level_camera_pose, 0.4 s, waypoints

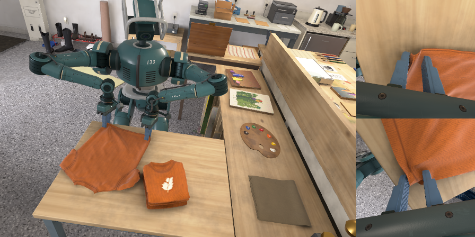R -284 780 910, -6 98 -20, -28 -21 -94, 23. L -62 781 841, -7 98 -20, -28 -21 -94, 21. Base. Camera 802, 7 61 79, 99 -12 0
R429695478494598480472479406023 L485695460493598480472479406021 B500500500

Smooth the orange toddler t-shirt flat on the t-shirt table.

R429695478494598480472479406039 L485695460493598480472479406039
